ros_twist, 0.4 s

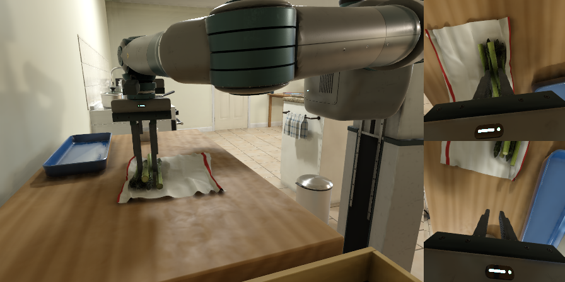R 670 -105 71, 0 -1 -100, 98 19 0, 28. L 638 144 26, 0 0 -100, 99 11 0, 23. Base. Camera 539 742 235, -10 -96 -24, -99 11 -2

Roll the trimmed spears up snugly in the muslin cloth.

right_twist: {linear: {x: 0.000, y: 0.000, z: 0.000}, angular: {x: 0.00, y: 0.00, z: 0.00}}
right_gripper: {position: 0.028}
left_twist: {linear: {x: -0.002, y: 0.000, z: 0.016}, angular: {x: 0.00, y: 0.00, z: 0.00}}
left_gripper: {position: 0.021}
cmd_vel: {linear: {x: 0.000, y: 0.000}, angular: {z: 0.000}}
